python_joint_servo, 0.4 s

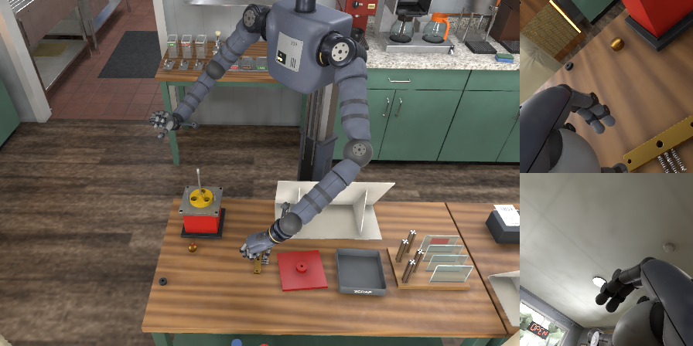R joints 17 37 -39 66 21 64 26, 576 -221 1120, 77 64 -6, 4 4 100, 26, tips 15 26 124, 24 68 125, 7 67 125, -10 40 66, -21 40 59. L joints 34 42 -58 55 103 -35 -66, 549 320 865, 1 -2 -100, -69 72 -2, 43, tips 15 -18 124, 24 -76 125, 6 -76 125, -10 -40 66, -22 -39 60. Torso joints 929. Base. Camera 1130 981 2000, -51 -57 -65, -75 66 1
right.servo_j([0.294, 0.645, -0.683, 1.155, 0.362, 1.125, 0.446])
right.gripper.move(0.026)
right.move_thumb(0.015, 0.026, 0.124)
right.move_index(0.024, 0.068, 0.125)
right.move_middle(0.007, 0.067, 0.125)
right.move_ring(-0.010, 0.040, 0.066)
right.move_little(-0.021, 0.040, 0.059)
left.servo_j([0.592, 0.728, -1.018, 0.951, 1.805, -0.615, -1.157])
left.gripper.move(0.043)
left.move_thumb(0.015, -0.018, 0.124)
left.move_index(0.024, -0.076, 0.125)
left.move_middle(0.006, -0.076, 0.125)
left.move_ring(-0.010, -0.040, 0.066)
left.move_little(-0.022, -0.039, 0.060)
torso.move(0.929)
base.move(0.000, 0.000, 0.000)

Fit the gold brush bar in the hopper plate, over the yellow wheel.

right.gripper.move(0.027)
right.move_thumb(0.016, 0.026, 0.124)
right.move_ring(-0.010, 0.041, 0.065)
left.servo_j([0.576, 0.676, -0.986, 0.863, 1.830, -0.617, -1.246])
left.gripper.move(0.044)
left.move_thumb(0.015, -0.017, 0.124)
left.move_little(-0.021, -0.039, 0.060)
base.move(0.000, 0.000, 0.001)
